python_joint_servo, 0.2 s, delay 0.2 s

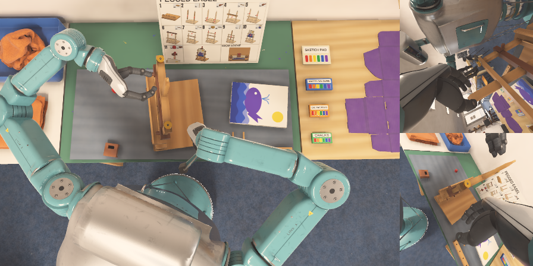R joints 107 22 -77 121 94 -89 53, 325 -20 325, -23 -26 -94, 63 70 -35, 32, tips 15 24 124, 24 71 125, 6 71 125. L joints 75 69 -47 109 144 -70 -125, 425 187 411, 55 -70 -46, 78 62 -1, 32, tips 15 -24 124, 23 -71 125, 6 -71 125. Torso joints 331. Base. Camera 227 -56 1154, 16 7 -98, 41 -91 0
right.servo_j([1.875, 0.381, -1.351, 2.105, 1.646, -1.548, 0.917])
right.gripper.move(0.032)
right.move_thumb(0.015, 0.024, 0.124)
right.move_index(0.024, 0.071, 0.125)
right.move_middle(0.006, 0.071, 0.125)
left.servo_j([1.305, 1.200, -0.823, 1.905, 2.514, -1.220, -2.178])
left.gripper.move(0.032)
left.move_thumb(0.015, -0.024, 0.124)
left.move_index(0.023, -0.071, 0.125)
left.move_middle(0.006, -0.071, 0.125)
torso.move(0.331)
base.move(0.000, 0.000, 0.000)

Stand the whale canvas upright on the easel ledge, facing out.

right.servo_j([1.875, 0.382, -1.351, 2.105, 1.646, -1.548, 0.916])
right.gripper.move(0.033)
right.move_middle(0.006, 0.070, 0.125)
left.servo_j([1.574, 1.136, -0.860, 1.878, 2.324, -1.301, -1.688])
left.gripper.move(0.033)
left.move_middle(0.006, -0.070, 0.125)
